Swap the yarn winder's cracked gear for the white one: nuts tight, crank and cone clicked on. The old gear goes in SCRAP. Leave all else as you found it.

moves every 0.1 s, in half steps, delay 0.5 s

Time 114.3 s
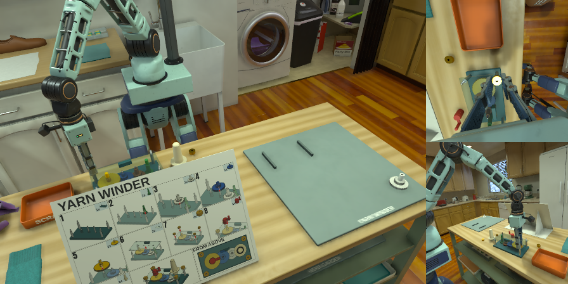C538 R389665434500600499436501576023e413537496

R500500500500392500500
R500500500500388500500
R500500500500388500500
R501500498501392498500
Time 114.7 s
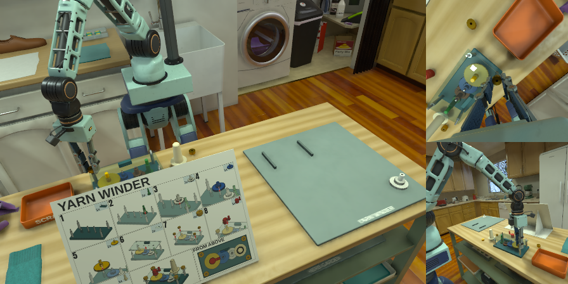C538 R389665434500600500400500503023e406536498

R502500499501392498500e460510509
R502500499500390500500
R502500501500390500500
R502500501500392500500
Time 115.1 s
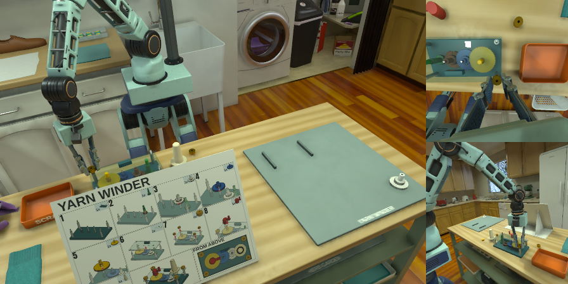C538 R389665434500600500431500427023e400537500

R502500501501390498500
R502500501501390498500
R502500501501388498500
R502500501500390500500
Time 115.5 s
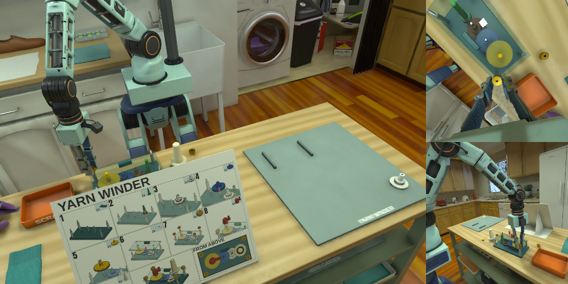C538 R389665434500600500508500400023e392539502

R502500501500396500500
R501500502501438498500
R501500502501480498500
hold
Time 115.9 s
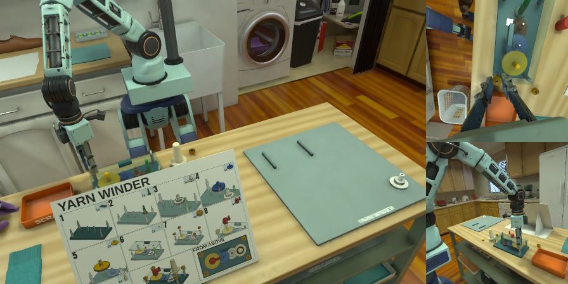C538 R389665434499600500579501438023e384541504

hold
R502500501500500500514
R502500501500500500512
R500500500
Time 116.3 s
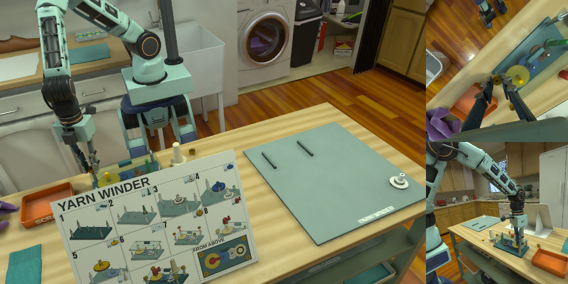C538 R389665434499600500600501493023e378544505

hold
R498500501500510500500
R499500502500548500500
R500500500500588500500
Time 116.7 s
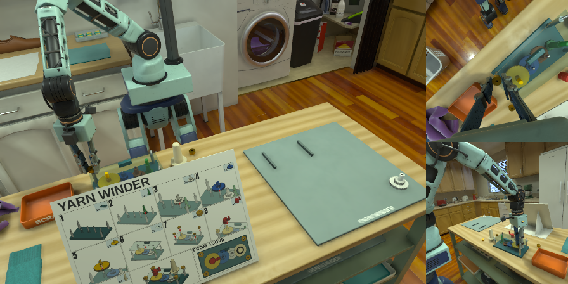C538 R390665434499600500600501495029e378544505

R502500499500604500500e528488492
R501500498500610500500
R500500500500612500500
R500500500500612500500
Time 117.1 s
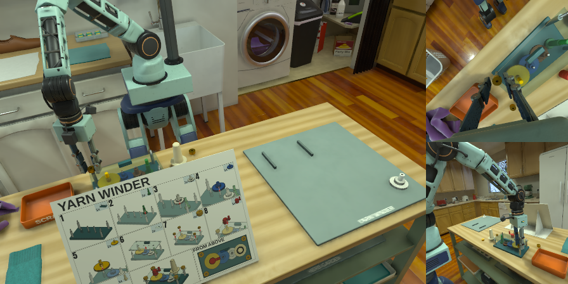C538 R389665434500600500599500486035e378544505

R500500500500610500500
R498500499500612500500
R500498500500610500500
R500500500500610500500
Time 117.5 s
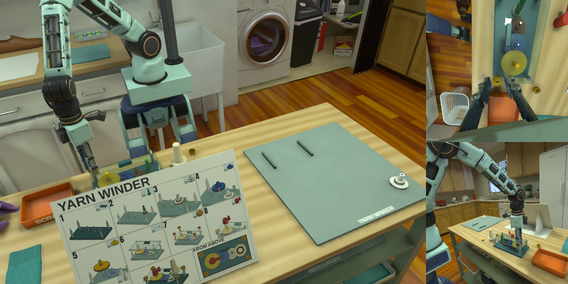C538 R389665434500600500560500420035e384541504

R500500500500612500500
R500500500500610500500
R500500500500610500500
R499500502500610500500
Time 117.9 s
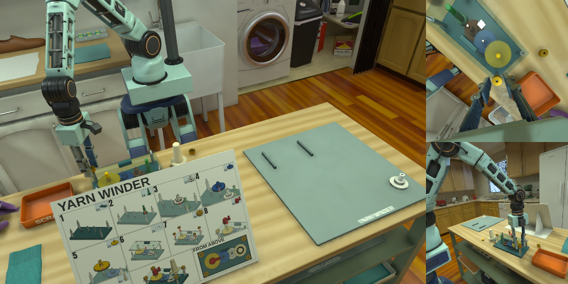C538 R389665434500600500481500402035e392538502

R500500500500610500500
R500500500500610500500
R500500500500610500500
R500498500500612500500
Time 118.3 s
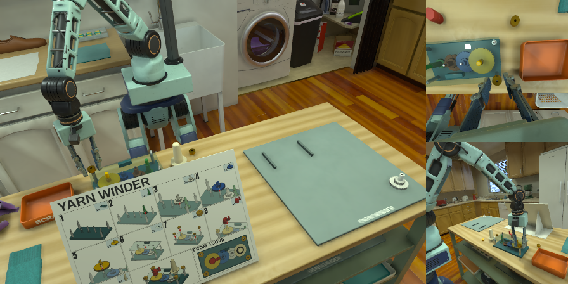C538 R389665434500600500414500448035e400537500

R500498500500608500500
R500500500500608500500
R500502500500610500500e524504491
R502502501500612500500
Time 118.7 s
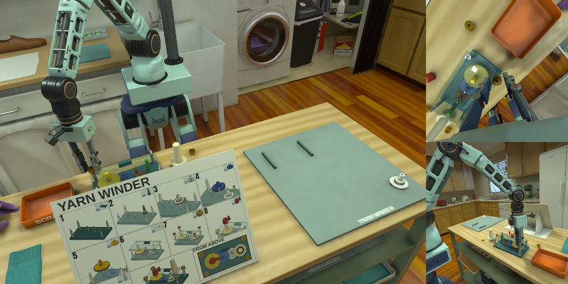C538 R389665434500600499405500530035e407536498

R500500500500612500500
R500500500500610500500
R500500500500608500500
R500500500500612500500
